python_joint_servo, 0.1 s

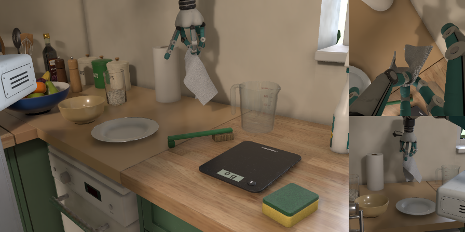R joints 37 67 34 -1 72 99, 676 -473 231, 8 -9 -99, -72 -69 0, 6, tips 0 1 142, 90 -29 145, 4 13 149, -14 13 140, -100 -33 140. Torso joints 863. Camera -507 -408 390, 95 1 -32, -1 -100 -5
arm.servo_j([0.650, 1.166, 0.601, -0.018, 1.254, 1.729])
arm.gripper.move(0.006)
arm.move_thumb(0.000, 0.001, 0.142)
arm.move_index(0.090, -0.029, 0.145)
arm.move_middle(0.004, 0.013, 0.149)
arm.move_ring(-0.014, 0.013, 0.140)
arm.move_little(-0.100, -0.033, 0.140)
torso.move(0.863)

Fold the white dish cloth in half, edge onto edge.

arm.servo_j([0.644, 1.138, 0.651, -0.017, 1.242, 1.718])
arm.gripper.move(0.022)
arm.move_thumb(0.000, 0.026, 0.120)
arm.move_middle(-0.014, -0.020, 0.121)
arm.move_ring(-0.004, 0.005, 0.133)
arm.move_little(-0.100, -0.032, 0.140)
